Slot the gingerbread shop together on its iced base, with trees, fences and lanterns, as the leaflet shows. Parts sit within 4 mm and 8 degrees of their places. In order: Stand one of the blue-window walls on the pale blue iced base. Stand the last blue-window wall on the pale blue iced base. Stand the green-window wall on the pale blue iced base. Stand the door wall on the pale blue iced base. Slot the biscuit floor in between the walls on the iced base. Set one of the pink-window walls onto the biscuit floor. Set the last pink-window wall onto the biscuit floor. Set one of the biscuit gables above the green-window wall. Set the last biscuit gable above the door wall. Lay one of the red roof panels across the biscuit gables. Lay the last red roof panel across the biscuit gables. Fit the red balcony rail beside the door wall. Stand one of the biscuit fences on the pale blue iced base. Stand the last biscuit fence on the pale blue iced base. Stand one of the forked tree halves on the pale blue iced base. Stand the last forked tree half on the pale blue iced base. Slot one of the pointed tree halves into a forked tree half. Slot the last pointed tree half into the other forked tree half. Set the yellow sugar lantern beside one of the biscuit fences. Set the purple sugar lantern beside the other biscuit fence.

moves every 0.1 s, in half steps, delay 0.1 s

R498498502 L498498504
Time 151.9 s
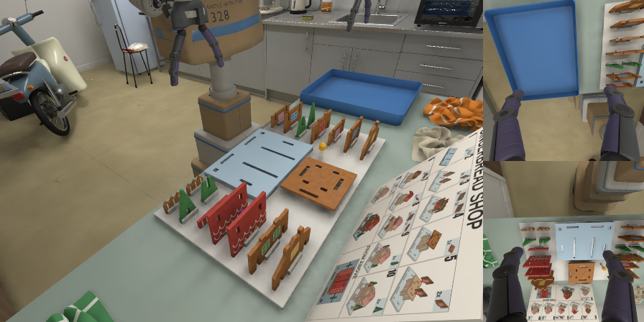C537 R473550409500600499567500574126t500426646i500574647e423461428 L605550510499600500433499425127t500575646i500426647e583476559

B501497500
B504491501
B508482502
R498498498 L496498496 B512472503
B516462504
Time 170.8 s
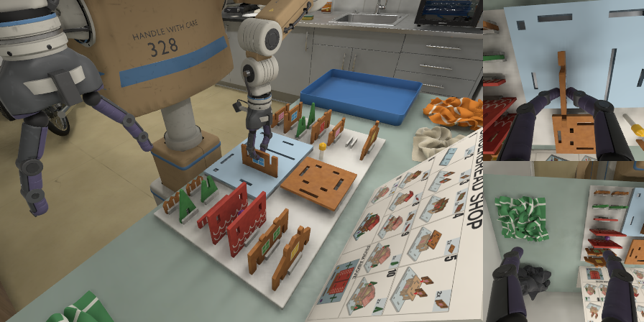C537 R453550316500600499562500579126t500426646i500574647e401461331 L508609399498600498562503579011t500514646i500487647e541514437

Lt500505500i500495500
hold
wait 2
L500492504
L500484504
L498472504
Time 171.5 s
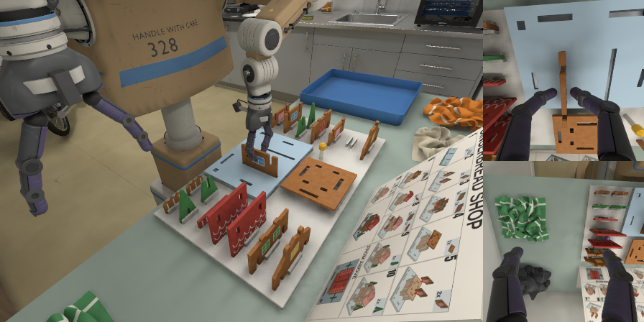C537 R453550316500600499562500579126t500426646i500574647e401461331 L508608399498600498562503579021t500519646i500482647e541513438

L500462506
L506462512500506500500
L513468522500514500500
L521480539500524500500
L529488549500530498500
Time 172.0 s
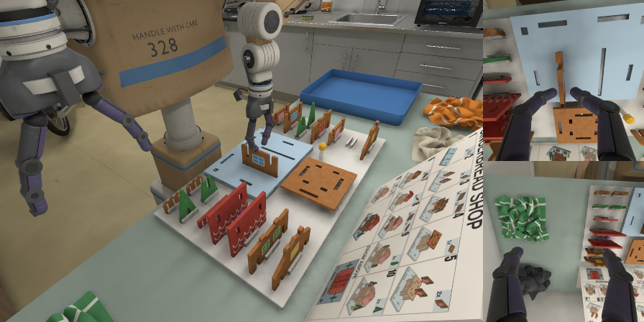C537 R453550316500600500562500579126t500426646i500574647e401461331 L510600402498600498567503575021t500519646i500482647e545507442

L534492557500534498500
L536494559500536500500e531482545
L536494559500536500500
L534494559502538500500
L534494559502538498500
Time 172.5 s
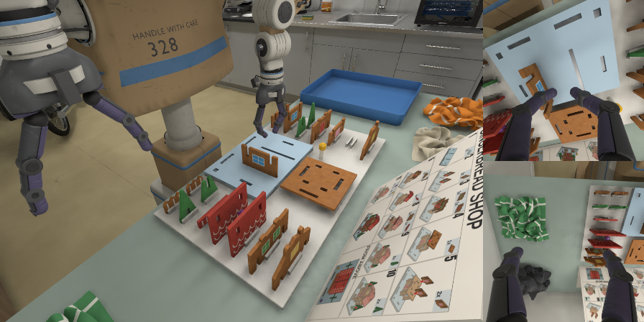C537 R453550316500600500562500579126t500426646i500574647e401461331 L519599416498600498586503551021t500519646i500482647e554503454

L534496559500536498500
L536496559500536498500
L536494557500536500500
L534496557502536500500
L534498559502536498500
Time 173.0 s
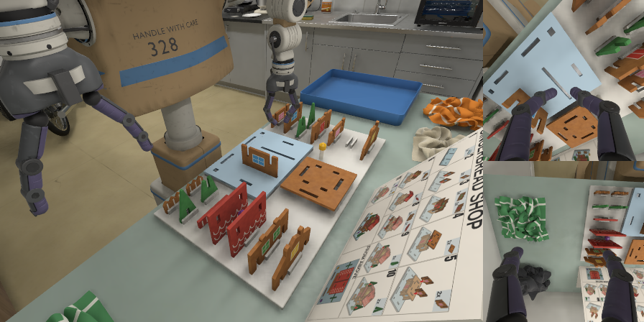C537 R453550316500600500562500579126t500426646i500574647e401461331 L528598431498600498598502520021t500519646i500482647e561502469

L528498559500536498500
L524500557500536498500
L518504556500536498500e509498550
L518506556502536498500
L518506554502536500500
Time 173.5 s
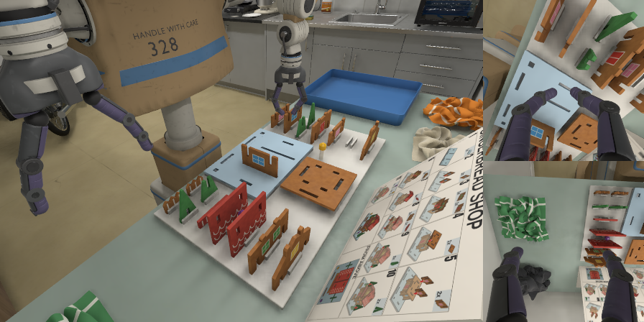C537 R453550316500600499562500579126t500426646i500574647e401460331 L535599445499600498599500488021t500519646i500482647e564501483

L518506556502536500500
L516506556500536498500
L516506556500536498500
L516506554500536498500
L515508552500536498500
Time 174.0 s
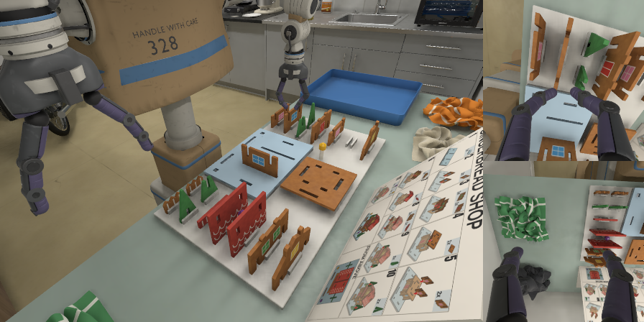C537 R453550316500600499562500579126t500426646i500574647e401461331 L539601459500600499590500457021t500519646i500482647e564504500

L515512546500530498500
L511516536500522500500
L507520522500514500500
L502526510e500528506
L500528502
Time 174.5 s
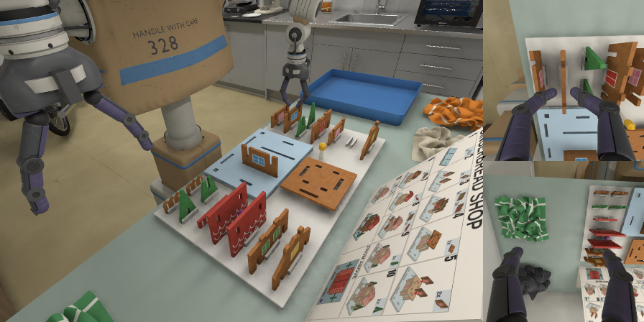C537 R453550316500600499562500579126t500426646i500574647e401461331 L543605468500600499579500439021t500519646i500482647e563509509

L498526502
L498518502
L498512502
L498504500
hold
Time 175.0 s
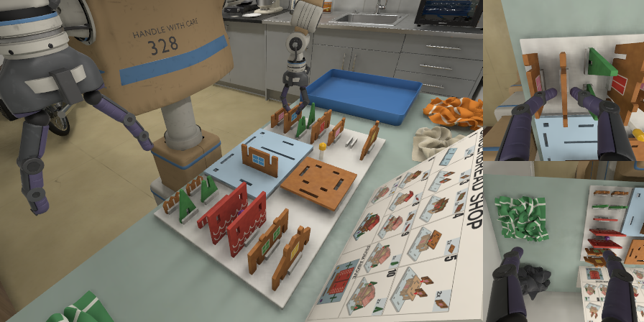C537 R453550316500600499562500579126t500426646i500574647e401461331 L543611468500600499579500439021t500519646i500482647e563513509

hold
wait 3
L498498498
hold
hold
hold
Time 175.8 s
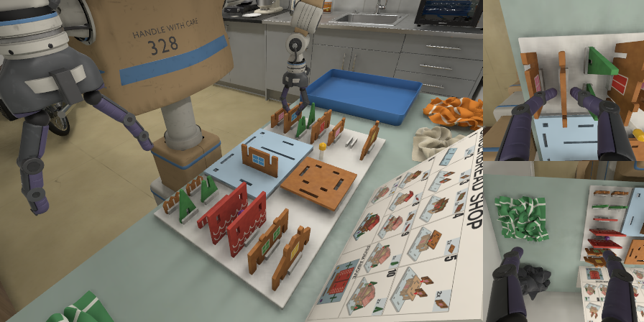C537 R453550316500600499562500579126t500426646i500574647e401461331 L543611468500600499579499439021t500519646i500482647e564513508

Lt500499500i500503499
Lt500493498i500512496
Lt500498500i500504499
Lt500492497i500512495
Lt500500501i500500501
Lt500494498i500507498
Lt500488495i500517493
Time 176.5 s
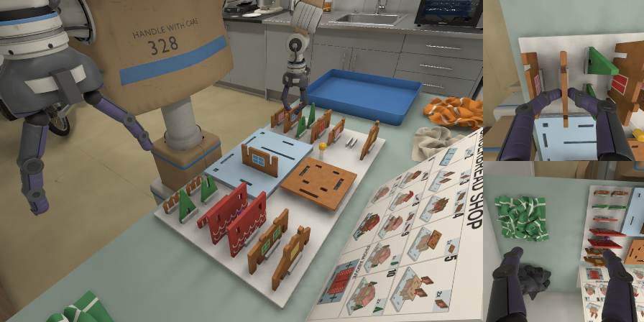C537 R453550316500600499562500579126t500426646i500574647e401461331 L543611468500600499579499439007t500514645i500490644e563513508

Lt500480490i500527484
hold
Lt500480490i500526484
hold
Li500527484
hold
L498494500
L498490500
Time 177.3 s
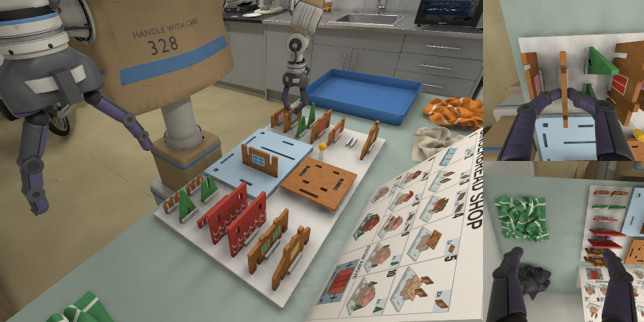C537 R453550316500600499562500579126t500426646i500574647e401461331 L543611468500600499579499439002t500511644i500493644e563513508

L498484500
L500474502
L496468496
L488464488
L477470471502496500500
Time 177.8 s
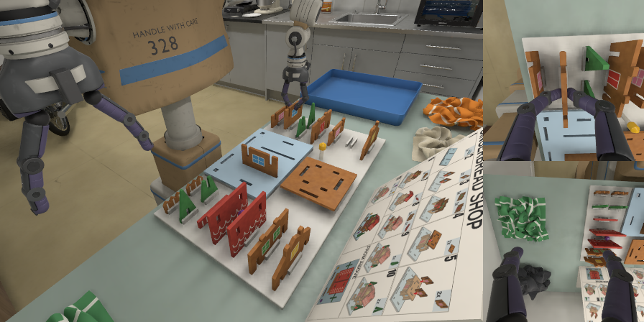C537 R453550316500600499562501579126t500426646i500574647e401461331 L542606467500600499579499439002t500511644i500493644e563510509

L465476449500492500500
L452484433500490500500
L444490424500488500500
L444492426500486500500e493490380
L452494433500482500500
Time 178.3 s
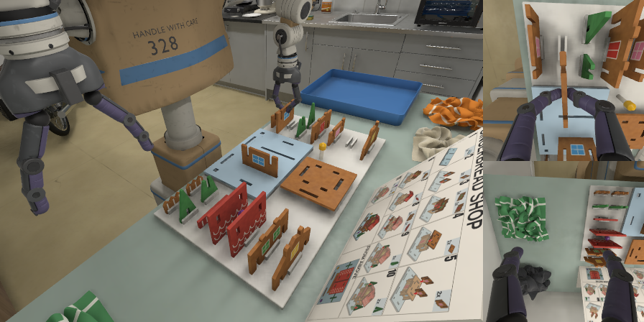C537 R453550316500600499562501579126t500426646i500574647e401461331 L531602450501600499585499447002t500511644i500493644e564506482

L465494447500478500500
L477496461500472500500
L487496470498466500500
L495498478498464500500
L497500480498464500500
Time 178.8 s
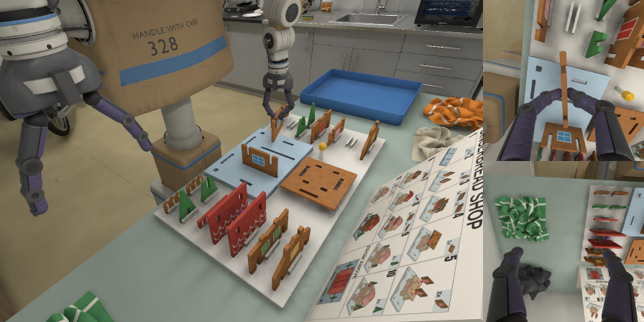C537 R453550316500600499562500579126t500426646i500574647e401461331 L525601439501600500595499470002t500511644i500493644e561506468

L497500482500464500500
L495498482500464500500
L497496482500464500500
L497498482500464500500
L497498482498464500500e490496482
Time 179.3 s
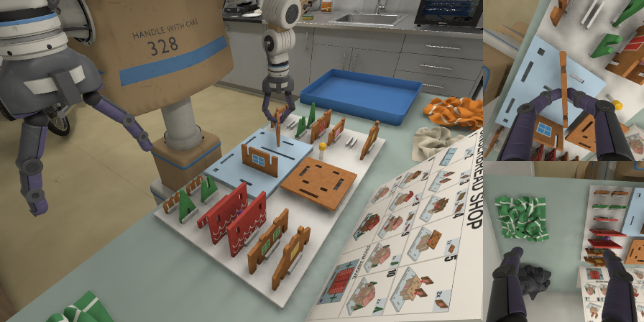C537 R453550316500600499562500579126t500426646i500574647e401461331 L524601434501600500600499502002t500511644i500493644e560507464

L497498482498464498500
L497498482500464498500
L497498482500464500500
L497498482500466500500
L497498482500464500500
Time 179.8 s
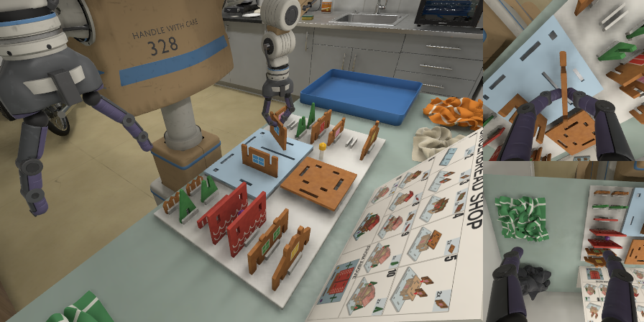C537 R453550316500600499562500579126t500426646i500574647e401461331 L524602428502600501594498534002t500511644i500493644e558506460

L497498480498464500500
L497498480498464500500
L497498482500466500500
L498498484500464500500e488498482
L497498482500464498500e487488480
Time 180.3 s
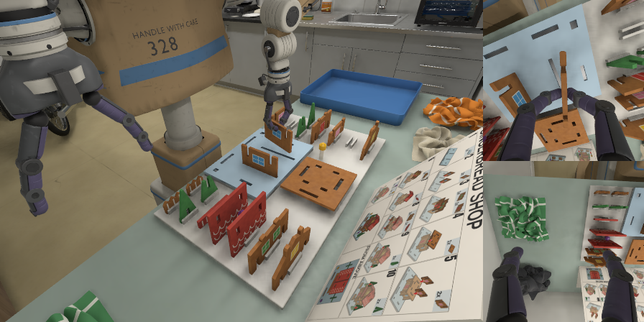C537 R453550316500600499562500579126t500426646i500574647e401461331 L523602423501600501581498559002t500511644i500493644e556507457

L497498482500466498500e487486480
L498502486500470500500
L500508490498478500500
L500514496498488500500
L500514500500494500500
